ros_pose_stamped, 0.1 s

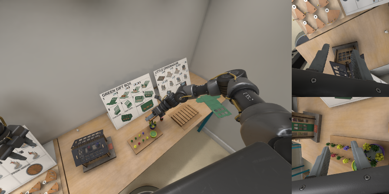R 529 -199 139, 7 72 -69, 46 -64 -61, 42. L 460 382 295, 0 0 -100, 92 -38 0, 44. Base. Head -20 46. Camera 126 -29 796, 66 -24 -72, -35 -94 0
right_pose: {position: {x: 0.5293, y: -0.1989, z: 0.1390}, orientation: {x: -0.896, y: -0.208, z: -0.123, w: 0.371}}
right_gripper: {position: 0.0420}
left_pose: {position: {x: 0.4601, y: 0.3817, z: 0.2947}, orientation: {x: 0.831, y: 0.557, z: -0.001, w: 0.001}}
left_gripper: {position: 0.0443}
base: {forward: 0.0000, left: 0.0000, turn_left: 0.000}
head: {pan: -0.355, tilt: 0.797}

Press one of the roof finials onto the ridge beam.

right_pose: {position: {x: 0.5536, y: -0.2684, z: 0.1311}, orientation: {x: -0.937, y: -0.146, z: -0.154, w: 0.277}}
left_pose: {position: {x: 0.4602, y: 0.3820, z: 0.2947}, orientation: {x: 0.831, y: 0.557, z: -0.001, w: 0.001}}
